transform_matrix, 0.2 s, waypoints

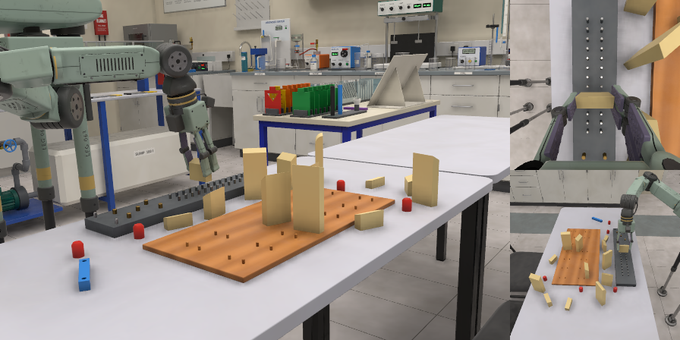R 616 118 837, 0 25 -97, 100 -2 0, 53. Base. Camera 1468 -701 1081, -63 75 -22, 77 64 -4
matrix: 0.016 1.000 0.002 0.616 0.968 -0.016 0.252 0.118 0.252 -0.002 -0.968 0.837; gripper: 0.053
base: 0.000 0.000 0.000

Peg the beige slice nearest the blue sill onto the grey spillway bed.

matrix: 0.011 1.000 0.002 0.615 0.966 -0.011 0.258 0.118 0.258 -0.001 -0.966 0.828; gripper: 0.040
